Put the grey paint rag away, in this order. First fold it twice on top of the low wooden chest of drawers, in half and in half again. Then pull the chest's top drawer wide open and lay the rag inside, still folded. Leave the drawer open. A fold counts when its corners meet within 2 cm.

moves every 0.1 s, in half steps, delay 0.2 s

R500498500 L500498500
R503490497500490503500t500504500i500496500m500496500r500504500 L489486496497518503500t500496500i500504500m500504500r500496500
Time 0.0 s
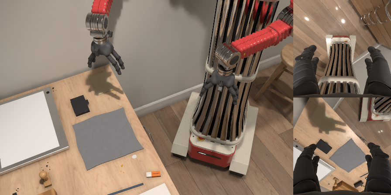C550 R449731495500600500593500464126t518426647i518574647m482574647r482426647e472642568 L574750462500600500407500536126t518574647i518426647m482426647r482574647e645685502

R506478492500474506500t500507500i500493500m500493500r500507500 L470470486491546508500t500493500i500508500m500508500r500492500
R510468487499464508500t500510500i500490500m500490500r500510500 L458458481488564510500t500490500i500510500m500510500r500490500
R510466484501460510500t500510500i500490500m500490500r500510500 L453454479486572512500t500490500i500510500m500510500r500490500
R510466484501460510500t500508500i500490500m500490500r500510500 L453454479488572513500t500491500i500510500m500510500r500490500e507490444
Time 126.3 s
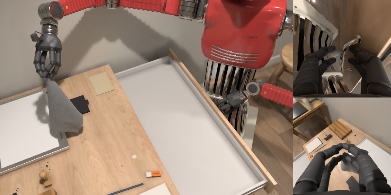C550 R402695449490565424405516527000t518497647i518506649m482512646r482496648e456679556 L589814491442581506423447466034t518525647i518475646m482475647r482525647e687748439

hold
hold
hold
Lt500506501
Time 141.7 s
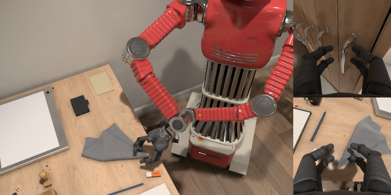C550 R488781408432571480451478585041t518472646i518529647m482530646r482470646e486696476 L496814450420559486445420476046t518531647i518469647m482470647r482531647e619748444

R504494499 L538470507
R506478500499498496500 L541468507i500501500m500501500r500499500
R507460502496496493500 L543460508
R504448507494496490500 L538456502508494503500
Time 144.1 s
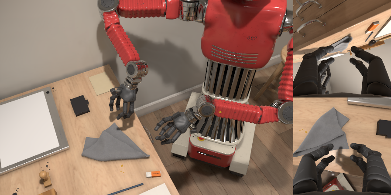C550 R461767456459586471444500583042t518471646i518529647m482529646r482470646e455687543 L507772425420557479508476403043t518529647i518471647m482471647r482529647e635749436

L462482443526478506500
L474486464517484504500
hold
hold
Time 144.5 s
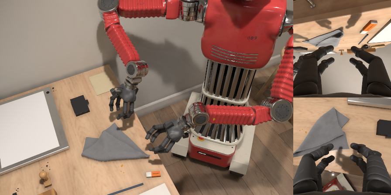C550 R461767456459586472444500583042t518471646i518529647m482529646r482470646e455687543 L497769411421558478526499404043t518529647i518471647m482471647r482529647e624744437

hold
R465508472506490495500
R432520442514478488500
R414526426517474486500
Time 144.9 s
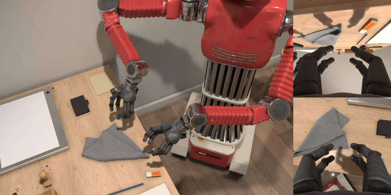C550 R461767456459586472444500583042t518471646i518529647m482529646r482470646e455687543 L497768411421557477528500404043t518529647i518471647m482471647r482529647e624745438

R418526428517474486500 L500498500
R422526430515474487500e511498417
R428532438514476488500
R452540459511486491500
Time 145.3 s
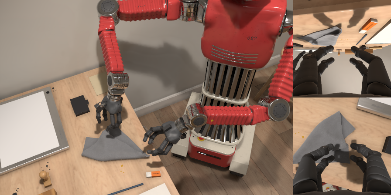C550 R444774440473594477429497570042t518471646i518529647m482529646r482470646e456687527 L497768411421557477528499404043t518529647i518471647m482471647r482529647e624744438

R476544484508494494500
R492538497
R497530500
R501524502
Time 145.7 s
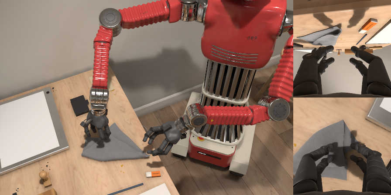C550 R435783433481597482423497563042t518471646i518529647m482529646r482470646e459691517 L497768411421557477528499404043t518529647i518471647m482471647r482529647e624744438

R501520502
R500512503
R500506503r500500501
hold
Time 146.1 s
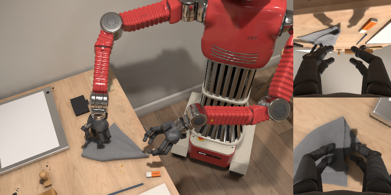C550 R435787433481596482423497563042t518471646i518529647m482529646r482471646e459693516 L497768411421557477528499404043t518529647i518471647m482471647r482529647e624744438

Rr500499502
Rt500501500i500498500m500499500r500500502
R500504503499500498500t500504500i500494500m500495500r500503501
R503502500r500504501
R504502499497498497500t500504500i500494500m500495500r500504501
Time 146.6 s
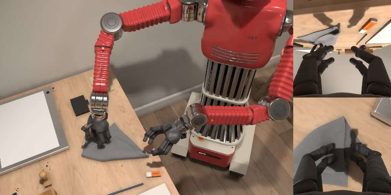C550 R436787433482596481423498563042t518471646i518529647m482529646r482472646e459693516 L497768411421557477528499404043t518529647i518471647m482471647r482529647e624744438

R506502498497498497500t500504500i500494500m500495500r500504501
R504504499t500504500i500494500m500496500r500504501
R506502498499500498500t500504500i500494499m500495500r500504500
R506502498t500504500i500494499m500496500r500504500
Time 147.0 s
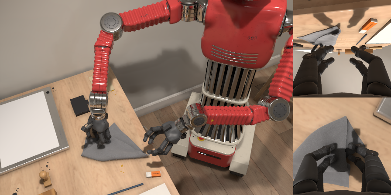C550 R437787432485597479422501563029t518476646i518522647m482524646r482478646e459693517 L497768411421557477528499404043t518529647i518471647m482471647r482529647e624744438

R506502498t500504500i500495500m500496500r500503501
R507502496t500504500i500496500m500495500r500503501
R507502496t500504500i500496500r500502501
R507502496t500504500i500495500m500495500r500502501
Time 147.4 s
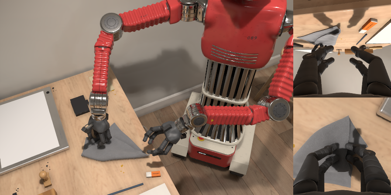C550 R438787431486597478422503563017t518481646i518515646m482519646r482483645e459694516 L497768411421557477528499404043t518529647i518471647m482471647r482529647e624744438

R506500498t500504500m500495500r500502501
Rt500504500i500495500m500495500r500501502
Rt500504500i500495500m500495500r500501502
R501502502t500504500i500495500m500495500r500502502
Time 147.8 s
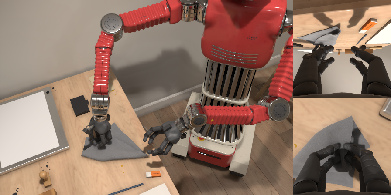C550 R439787430486597478422502563006t518487646i518510647m482513647r482490645e459694515 L497768411421557477528499404043t518529647i518471647m482471647r482529647e624744438

R501500502t500504500i500495500m500494499r500503501
R500490503t500504500i500495500m500493499r500504501
R500478503t500505500i500495500m500497499r500504500
R496466498497506497500t500505500i500495499r500506500
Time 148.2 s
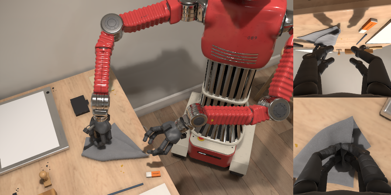C550 R439787429486597478422502563000t518491647i518505647m482512648r482492646e459693515 L497768411421557477528499404043t518529647i518471647m482471647r482529647e624744438

R492456494496510493500t500506499r500507499
R488450489494516487500t500508499r500508499e500480503
R487452488493520485500t500510496i500485493m500484494r500512494e500484503
R491466492t500519489i500471483m500469484r500526484
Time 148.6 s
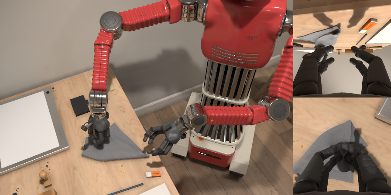C550 R438780429488597478425506566000t518493648i518505649m482513649r482494648e459690517 L497768411421557477528499404043t518529647i518471647m482471647r482529647e624744438

R497486500t500528481i500459470m500457472r500538472
Rt500530479i500456466m500455468r500541468
R500496500t500529480
Rt500529481m500456469r500541469
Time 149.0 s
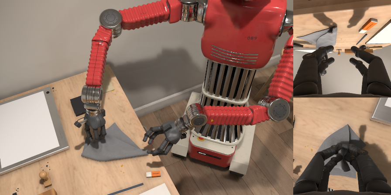C550 R437775427492597476431512572000t518496647i518505648m482511648r482495648e459689517 L497768411421557477528499404043t518529647i518471647m482471647r482529647e624745438

hold
hold
hold
hold
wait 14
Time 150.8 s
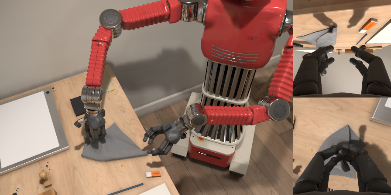C550 R437775427492597476431512571000t518496647i518505648m482511648r482495647e459689517 L497768411421557477528499404043t518529647i518471647m482471647r482529647e624745438

hold
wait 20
R499486490495514494500
R496478477490528488500
R495472470488532486500
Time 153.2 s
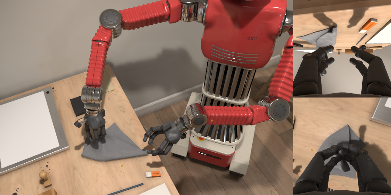C550 R437775427492597475432512572000t518496647i518505648m482511648r482495647e459689516 L497768411421557477528499404043t518529647i518471647m482471647r482529647e624745438

R497474471490532488500
R497476471490532488500m500456469
R497478471488532486500
R498482470487532488500
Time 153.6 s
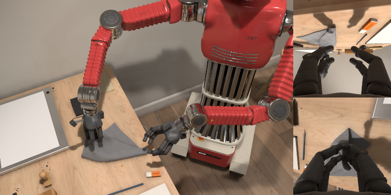C550 R436770420494595470452524584000t518496647i518505648m482511648r482495647e460689514 L497768411421557477528499404043t518529647i518471647m482471647r482529647e624745438

R498484467487532490500
R499490464486532493500
R499496462486532496500
R500502460484532500500
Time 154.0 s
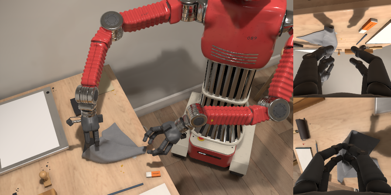C550 R435767414495593463472534590000t518496647i518505648m482510648r482495647e460689512 L497768411421557477528499404043t518529647i518471647m482471647r482529647e624745438

R502504456484534500500
R501508457484534500500e515496471
R502512459484532500500
R500516460486532502500
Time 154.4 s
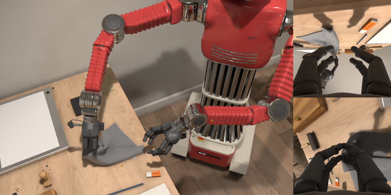C550 R435768404486588455497545589000t518496647i518505648m482510648r482495647e463690505 L497768411421557477528499404043t518529647i518471647m482471647r482529647e624745438

R502524462488532502500
R502528462490530503500
R503532463490530503500
R503534466490528503500
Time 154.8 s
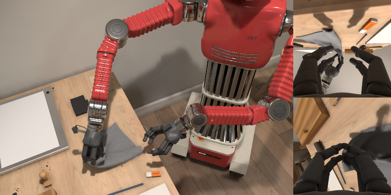C550 R435772397476584452514552584000t518496647i518505648m482510648r482495647e466691499 L497768411421557477528499404043t518529647i518471647m482471647r482529647e624745438

R502532469491526502500
R503520482494516502500
hold
hold
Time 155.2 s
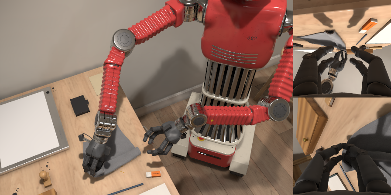C550 R435780388464580453530558576000t518496647i518505648m482510648r482495647e474697488 L497768411421557477528499404043t518529647i518471647m482471647r482529647e624745438

hold
R500498500
hold
hold
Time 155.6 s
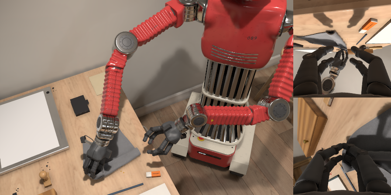C550 R435781388463580453530559575000t518496647i518505648m482510648r482495647e474697488 L497768411421557477528499404043t518529647i518471647m482471647r482529647e624745438

hold
hold
hold
hold
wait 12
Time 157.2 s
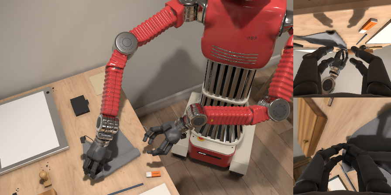C550 R435781388463580453530559575000t518496647i518505648m482510648r482495647e474697488 L497768411421557477528499404043t518529647i518471647m482471647r482529647e624745438

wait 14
R503490500499514493500
R505484496495528485500
R508480494493534482500
R506482495494534481500
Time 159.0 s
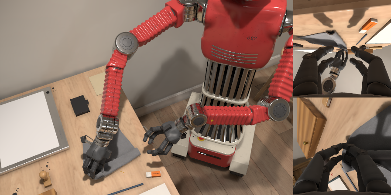C550 R435779388462581455540558571000t518496647i518505648m482510648r482495647e475697487 L497768411421557477528499404043t518529647i518471647m482471647r482529647e624745438

R506484495494534481500
R506490495493534482500
R507496496493532482500
R507500496489530481500
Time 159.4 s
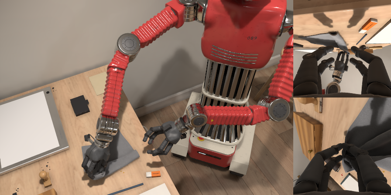C550 R436777387463584461564554555000t518496647i518505648m482510648r482495647e477697484 L497768411421557477528499404043t518529647i518471647m482471647r482529647e624745438

R507506496487530479500
R507508496487528482500
R505504496492518488500
hold
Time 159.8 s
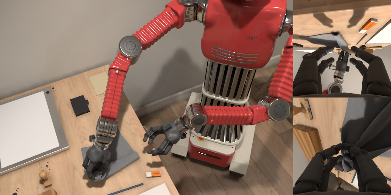C550 R438779386467586462581547536000t518496647i518505648m482510648r482495647e479700483 L497768411421557477528499404043t518529647i518471647m482471647r482529647e624745438

R501496502
hold
hold
hold
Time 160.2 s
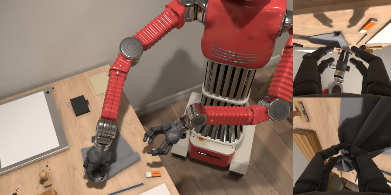C550 R438779385468586462583546533000t518496647i518505648m482511648r482495647e479700482 L497768411421557477528499404043t518529647i518471647m482471647r482529647e624745438

hold
hold
hold
hold
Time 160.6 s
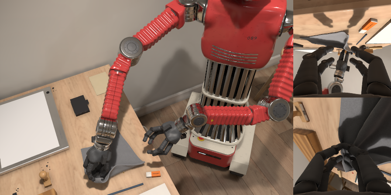C550 R438779385467586462583546533000t518496647i518505648m482511648r482495647e479700482 L497768411421557477528499404043t518529647i518471647m482471647r482529647e624745438

hold
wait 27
R498500501t500528481
R498504501t500519487i500468477m500467479r500530479
R498506501t500496497i500496493m500493493r500503494
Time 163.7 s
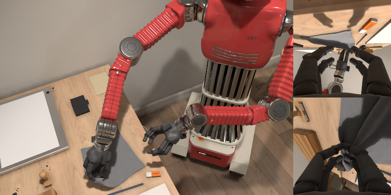C550 R438779385467586462583546533000t518496647i518505648m482511648r482495647e479700482 L497768411421557477528499404043t518529647i518471647m482471647r482529647e624745438

R497506503t500480500i500520498m500515498r500480499
R497504503t500480501i500525500m500519499r500476500
R497502503t500481502m500521501r500474502
R497498503t500491500m500510501r500488501
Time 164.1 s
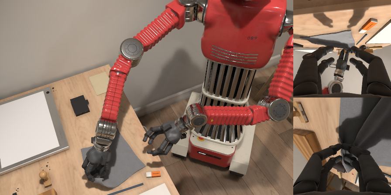C550 R438781385468586462583546533001t518490645i518507645m482512645r482491645e480701482 L497768411421557477528499404043t518529647i518471647m482471647r482529647e624745438

R497498503i500504500m500503500r500497500
R497496503m500499500r500502500
R498494501
R498476504501494504500
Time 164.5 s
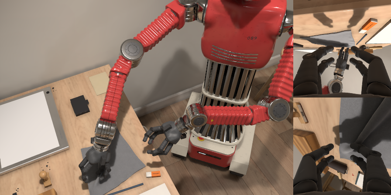C550 R437782386467586462583546533041t518471646i518529647m482530646r482469647e480702482 L497768411421557477528499404043t518529647i518471647m482471647r482529647e624745438

R498458507505488509500
R498446510509484511500
R502448512511482509500
R503458521513480510500
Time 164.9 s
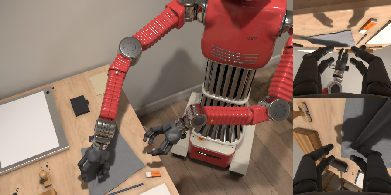C550 R436778386466586461580548537042t518471646i518529647m482529646r482471647e478699483 L497768411421557477528499404043t518529647i518471647m482471647r482529647e624745438

R503468531515474508500
R504478541518470508500e475468532
R503484547519470507500
R506488550519470507500
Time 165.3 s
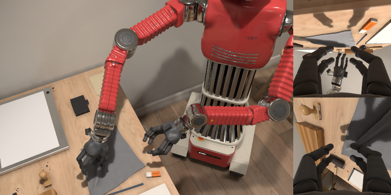C550 R437769391466587464568549555042t518471646i518529647m482529646r482471647e473691489 L497768411421557477528499404043t518529647i518471647m482471647r482529647e624745438

R506488550519468507500
R505488549521468509500
R505488549521468509500
R506488550521470506500
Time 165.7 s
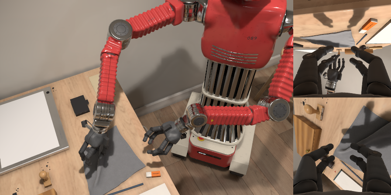C550 R438767401469590469550543575042t518471646i518529647m482529646r482471647e468686497 L497768411421557477528499404043t518529647i518471647m482471647r482529647e624745438

R506490550521470506500
R506492547519470507500
R509494548521468509500
R513496549518468508500
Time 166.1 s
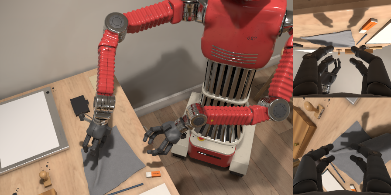C550 R439765412470592476529533590042t518471646i518529647m482529646r482471647e464683504 L497768411421557477528499404043t518529647i518471647m482471647r482529647e624745438

R514498554516468510500
R516500555513468512500e481504548
R518502555510468515500e482502552
R521508558509466513500e481508555
